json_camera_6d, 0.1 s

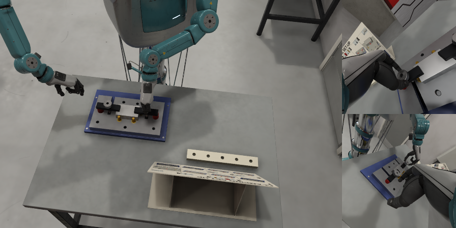R -403 -84 1226, -4 54 84, 100 -2 6, 41, tips 15 8 124, 15 85 125, 6 43 74. L -106 -26 1287, -4 55 84, 0 -84 55, 20, tips 17 -21 124, 15 -67 126, 7 -44 70. Base. Camera 1180, 4 -54 -84
{"right": {"position": [-0.403, -0.084, 1.226], "rotation": [-0.049, -0.839, 0.541, 0.998, -0.022, 0.056], "gripper": 0.041, "thumb": [0.015, 0.008, 0.124], "index": [0.015, 0.085, 0.125], "middle": [0.006, 0.043, 0.074]}, "left": {"position": [-0.106, -0.026, 1.287], "rotation": [-0.999, -0.019, -0.032, -0.002, -0.838, 0.546], "gripper": 0.020, "thumb": [0.017, -0.021, 0.124], "index": [0.015, -0.067, 0.126], "middle": [0.007, -0.044, 0.070]}, "base": [0.000, 0.000, 0.000]}

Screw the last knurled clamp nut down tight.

{"right": {"position": [-0.403, -0.084, 1.226], "rotation": [-0.049, -0.839, 0.541, 0.998, -0.022, 0.056], "gripper": 0.041, "thumb": [0.015, 0.009, 0.124], "index": [0.015, 0.085, 0.125], "middle": [0.006, 0.044, 0.074]}, "left": {"position": [-0.106, -0.026, 1.287], "rotation": [-0.999, -0.019, -0.032, -0.002, -0.838, 0.546], "gripper": 0.005, "thumb": [0.013, -0.031, 0.123], "index": [0.018, -0.057, 0.124], "middle": [0.007, -0.045, 0.069]}, "base": [0.000, 0.000, 0.000]}
